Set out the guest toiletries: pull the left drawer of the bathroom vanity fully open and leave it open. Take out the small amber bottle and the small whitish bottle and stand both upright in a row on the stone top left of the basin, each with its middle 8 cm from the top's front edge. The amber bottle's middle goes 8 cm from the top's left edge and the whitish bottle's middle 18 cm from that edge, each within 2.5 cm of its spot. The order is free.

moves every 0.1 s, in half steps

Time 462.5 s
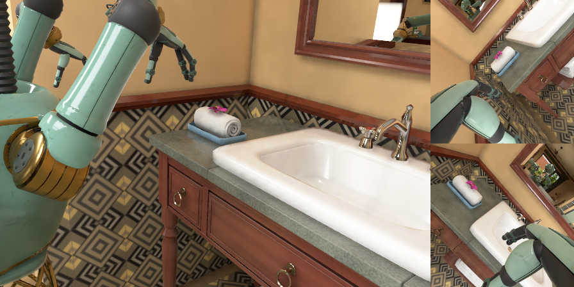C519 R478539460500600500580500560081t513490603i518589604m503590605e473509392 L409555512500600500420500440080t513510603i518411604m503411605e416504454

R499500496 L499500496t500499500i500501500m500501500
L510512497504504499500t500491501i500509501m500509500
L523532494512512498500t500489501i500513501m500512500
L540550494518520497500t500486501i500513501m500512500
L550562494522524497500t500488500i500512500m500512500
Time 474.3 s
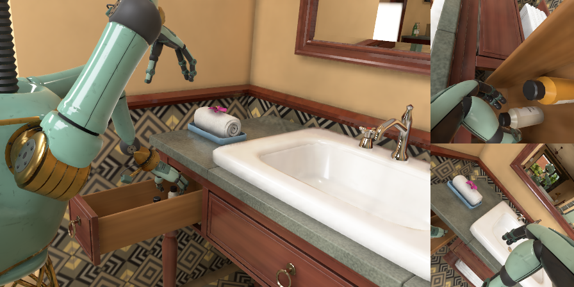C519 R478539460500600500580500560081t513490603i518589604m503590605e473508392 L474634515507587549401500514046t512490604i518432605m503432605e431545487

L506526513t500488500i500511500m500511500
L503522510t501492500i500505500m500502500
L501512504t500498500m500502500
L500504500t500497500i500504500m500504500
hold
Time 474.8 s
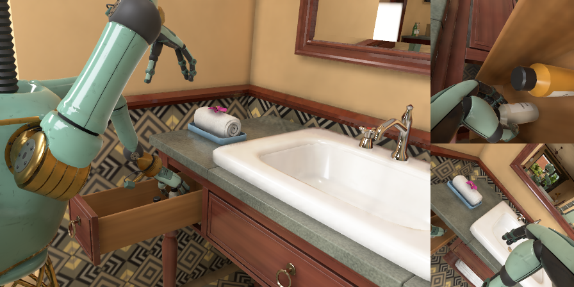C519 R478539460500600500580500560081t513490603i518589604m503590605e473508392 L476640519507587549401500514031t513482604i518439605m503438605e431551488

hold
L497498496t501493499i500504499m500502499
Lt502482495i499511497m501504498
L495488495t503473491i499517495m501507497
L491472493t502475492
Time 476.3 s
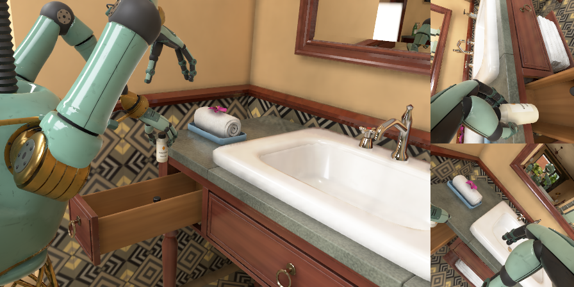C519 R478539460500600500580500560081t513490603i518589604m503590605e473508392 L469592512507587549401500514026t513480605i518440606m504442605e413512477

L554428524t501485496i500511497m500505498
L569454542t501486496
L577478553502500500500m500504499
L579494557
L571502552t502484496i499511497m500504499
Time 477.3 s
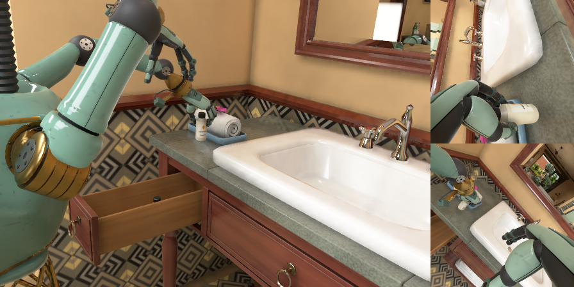C519 R478539460500600500580500560081t513490603i518589604m503590605e473508392 L494584530507587550401500514025t513480604i518441605m503444605e422530488

Lt502486497i499510498
Lm501503499
Lt501488497i499509498
L497502492t500492499i500507499m500501500
L495502493t500494499i500506499
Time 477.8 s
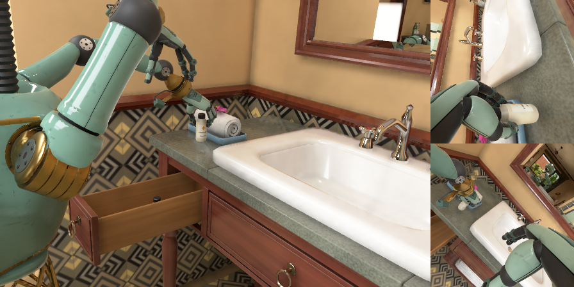C519 R478539460500600500580500560081t513490603i518589604m503590605e473508392 L494584530507587550401500514026t513480605i518441606m503443606e422530488

Lm500501500
Lt500495499i499505499m500501500
hold
hold
L499508496
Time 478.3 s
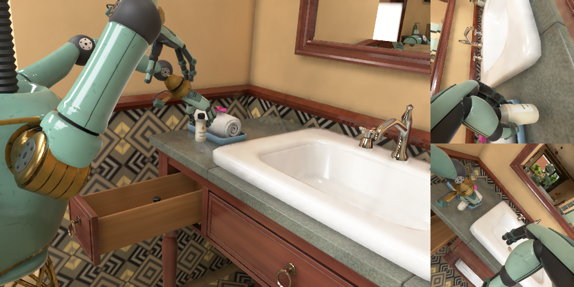C519 R478539460500600500580500560081t513490603i518589604m503590605e473508392 L494584530507587550401500514026t513481605i518441606m503443606e422530488

L499518494
L499520494
L499518496t500496499i500504499
L497514496t500498500i500501500m500501500
L497510494t500501500i500499500m500499500
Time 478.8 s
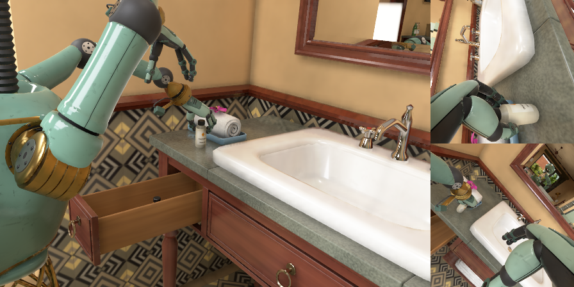C519 R478539460500600500580500560081t513490603i518589604m503590605e473508392 L494589530507586550401500514027t513482605i518440606m503443606e423532489

Lt500502500i500498500m500498500
Lt500503500i500497500m500496500
Lt500504500i500496500m500495500
Lt500508500i500492500m500490500
Lt500506500
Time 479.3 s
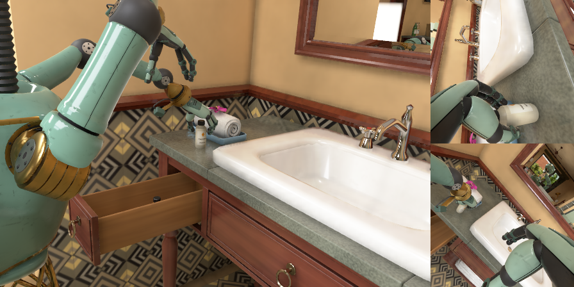C519 R478539460500600500580500560081t513490603i518589604m503590605e473508392 L494590530507587550401500514041t512488605i518434606m503434606e423532489

hold
Lm500498499
L497496496
Li500501500
hold
hold
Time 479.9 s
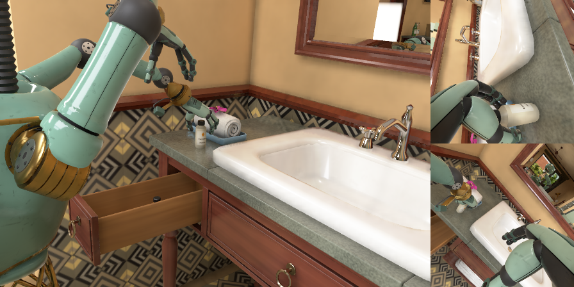C519 R478539460500600500580500560081t513490603i518589604m503590605e473508392 L494590530507587550401500514046t512490605i518431606m503431605e423532489

L495476481
L490456463498500498500
L486462448491494497500
L482482438483486496500
L478502433477480493500
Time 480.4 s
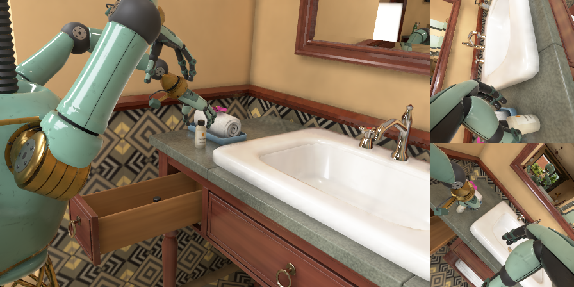C519 R478539460500600500580500560081t513490603i518589604m503590605e473508392 L492583520507589544400503509046t512490605i518432606m503431605e420522483

L474516433474478492500
L469524440472478492500
L466528449473478494500
L464530461473478494500
L464530473472478492500
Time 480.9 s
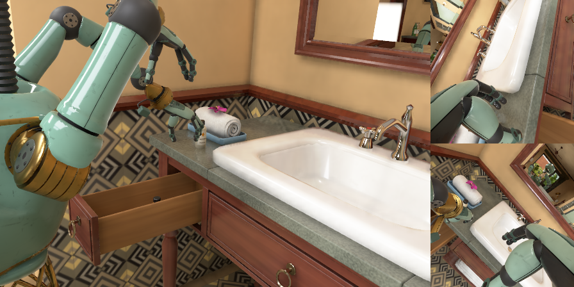C519 R478539460500600500580500560081t513490603i518589604m503590605e473508392 L483589505507597522402510486046t512490605i518432606m503431605e418514476

L459532484472478492500
L456534492473478494500
L455536499473478494500
L454540501474478492500
L456542503474478492500
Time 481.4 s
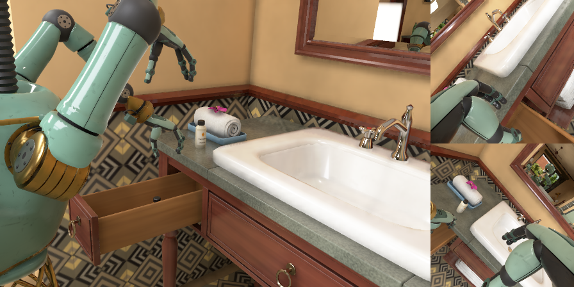C519 R478539460500600500580500560081t513490603i518589604m503590605e473508392 L473598503511599500407511464046t512490605i518432606m503431605e410517484

L458542504473478494500
L462546506473478494500
L467550507474478492500
L471554510474478492500
L477556512475478494500
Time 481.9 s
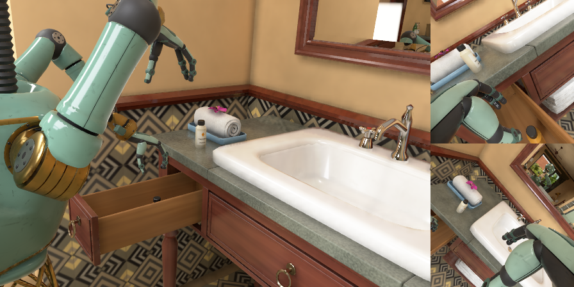C519 R478539460500600500580500560081t513490603i518589604m503590605e473508392 L462613505523595477419505441046t512490605i518432606m503431605e399530497

L483548509481482495500
L489536506487488496500
L494518501493494497500
L498504498
L500498498500500500500
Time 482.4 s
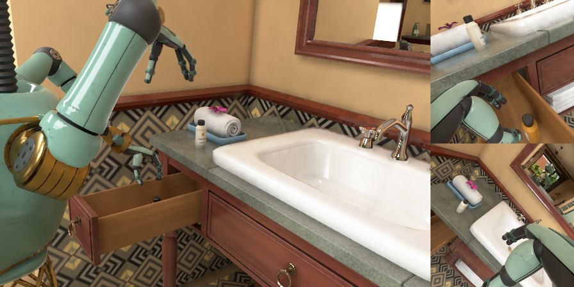C519 R478539460500600500580500560081t513490603i518589604m503590605e473508392 L460621506528591469425500433046t512490605i518432606m503431605e395540501

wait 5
L500498498
hold
hold
hold
L506520489
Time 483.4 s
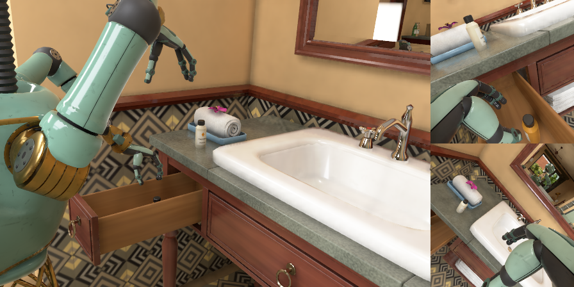C519 R478539460500600500580500560081t513490603i518589604m503590605e473508392 L460622506528591469425500433046t512490605i518432606m503431605e395540501

L513542482
L515552479
L515552481
L514542484
L510532484t500496499i500504499m501504500
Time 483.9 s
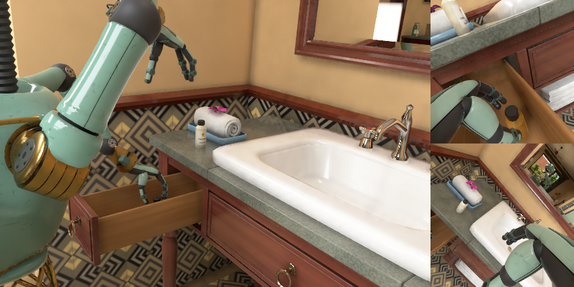C519 R478539460500600500580500560081t513490603i518589604m503590605e473508392 L464635502528591468425500433046t512490605i518432606m503431605e403550502

L508528487t500488499i500511499m501512500
L506524489t501493500i500504500m500502500
L503514491t500499500i500502500m500502500
Lt500497500i500504500m500504500
Lm500505500
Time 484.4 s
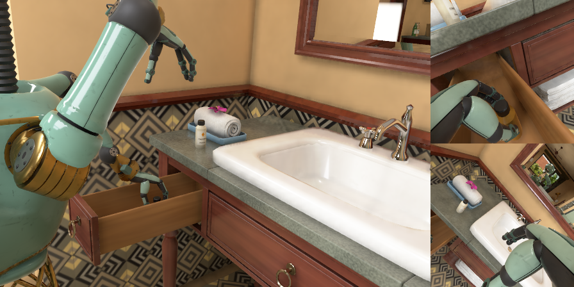C519 R478539460500600500580500560081t513490603i518589604m503590605e473508392 L465639500528591469425500433030t513482604i518440605m504439605e406554502

Lm500505500
L500496498t500495499i500503499m500501499
L498480500500498500500t501484496i500510497m500505498
L495458505t503474491i499516495m500508497
L490434516500492500500t503472490i499517494m500509497
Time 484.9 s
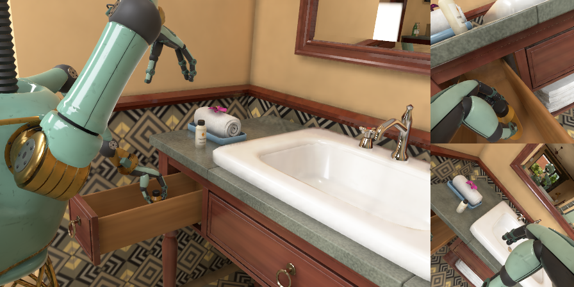C519 R478539460500600500580500560081t513490603i518589604m503590605e473508392 L465633502529591469427500432025t513479604i518443605m503441605e404550502

L486418526500486500500i499518494m500511497
L488408530500484500500
L493404531500480500500t503475492i499517495m501510497
L495402531500478500500t502478493i499514496m501508497
L495402533500478500500t502482495i499511497m501506498
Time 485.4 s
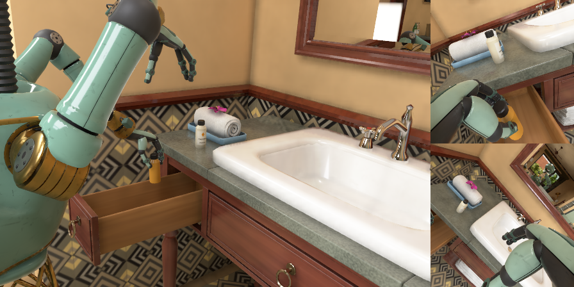C519 R478539460500600500580500560081t513490603i518589604m503590605e473508392 L462607511534590474440500420024t512479604i518443605m503442605e399529496

L497402535500476502500t501487497i500509498m500505499
L500406538502476502500t501490498i500506499m500504499
L510416551502474500500t501492498i500505499m500503499
L522430565500474500500t501493499i500504499
L534454578500474500500t501491498i499506498
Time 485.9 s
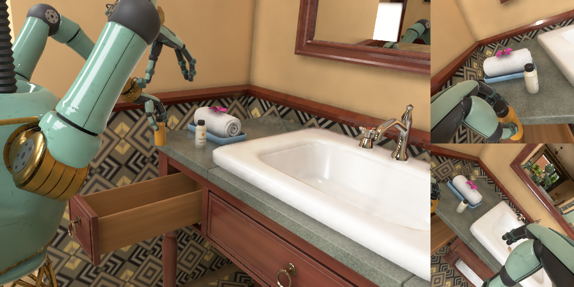C519 R478539460500600500580500560081t513490603i518589604m503590605e473508392 L466585527539591483461499408026t513481604i518443605m503441605e403514483

L545476584502474500500t501486497i499508498m501505498
L551492585502474500500t501484496i499509497m501506498
L551500579502476500500t502482495i500511497
L540502563502482500500t502482495
L529502544502488500500m500506498
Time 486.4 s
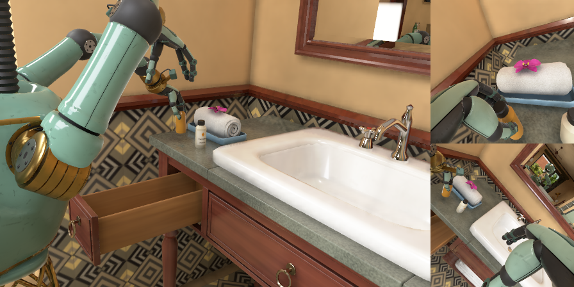C519 R478539460500600500580500560081t513490603i518589604m503590605e473508392 L478583548541591490479499402025t513480604i518443605m504441605e422527485

L515502522
hold
hold
L497498494502498500500
hold
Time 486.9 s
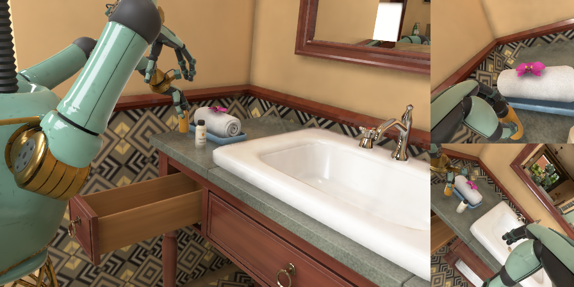C519 R478539460500600500580500560081t513490603i518589604m503590605e473508392 L480584550541591492482500402025t513480604i518443605m504441605e425531486

L497500496
hold
hold
L495500495
hold
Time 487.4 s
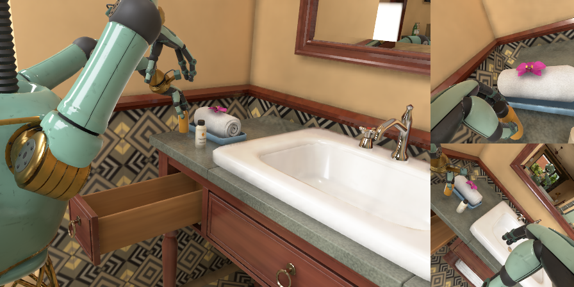C519 R478539460500600500580500560081t513490603i518589604m503590605e473508392 L480584550541591492482500402025t513480604i518443605m504441605e425531486

hold
hold
L497510494
L497520492
L497520494
L497518496t501487497i499508498m500505499
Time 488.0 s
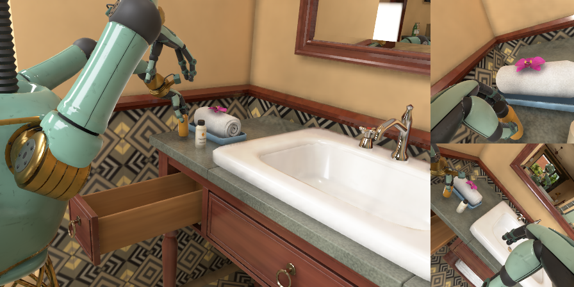C519 R478539460500600500580500560081t513490603i518589604m503590605e473508392 L480587550541591492482500402025t513480604i518443605m504441605e425532487

L497514496t500496499i500503499m500502499
L497508494t500501500i500499500m500499500
Lt500502500i500498500m500498500
Lt500503500i500497500m500496500
Lt500504500i500496500m500496500
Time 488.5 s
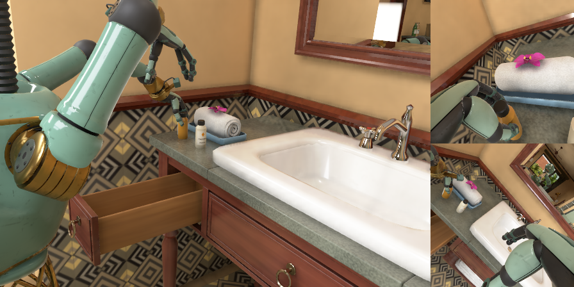C519 R478539460500600500580500560081t513490603i518589604m503590605e473508392 L479589550541591492482500402030t513483604i518441605m503439605e425533487

L499500496t500508500i500491500m500492500
Lt500506500
hold
L489482496
L479460497
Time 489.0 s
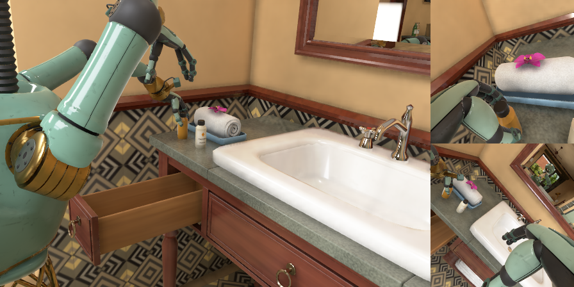C519 R478539460500600500580500560081t513490603i518589604m503590605e473508392 L479588550541591492482500402045t513489604i518432605m503431605e424532487

L462446490
L444442476
L432446464
L426452455
L435462455
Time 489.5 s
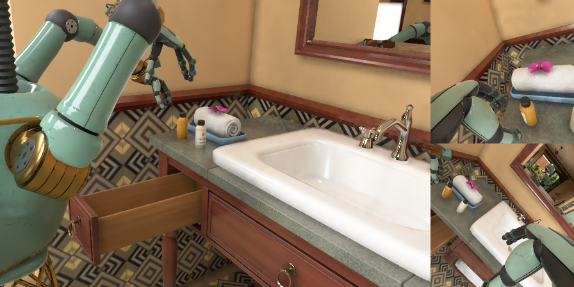C519 R478539460500600500580500560081t513490603i518589604m503590605e473508392 L464574544542591493482500402045t513490604i518432605m503431605e411514481

L450472463
L470484476
L488494490
hold
hold
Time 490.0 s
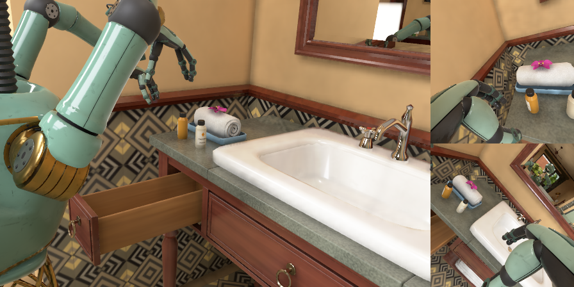C519 R478539460500600500580500560081t513490603i518589604m503590605e473509392 L457570539541591492482500402045t513490604i518432605m503431605e405509476

hold
L497498496
hold
L500496498
hold
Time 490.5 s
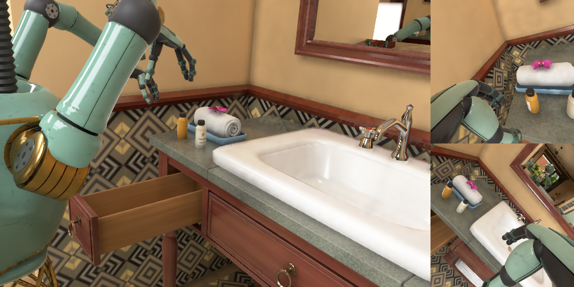C519 R478539460500600500580500560081t513490603i518589604m503590605e473508392 L457569539541591492482500402045t513490604i518432605m503431605e405509476

hold
hold
hold
hold
hold
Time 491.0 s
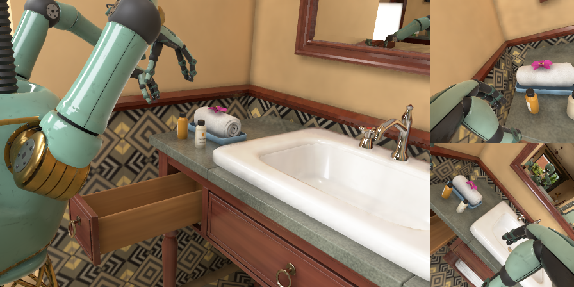C519 R478539460500600500580500560081t513490603i518589604m503590605e473508392 L457569539541591492482500402045t513490604i518432605m503431605e405509476

hold
hold
hold
hold
hold
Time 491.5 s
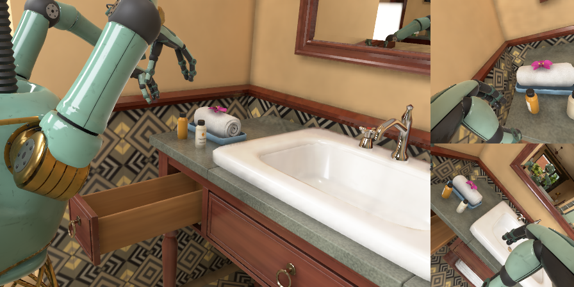C519 R478539460500600500580500560081t513490603i518589604m503590605e473508392 L457569539541591492482500402045t513490604i518432605m503431605e405509476

done
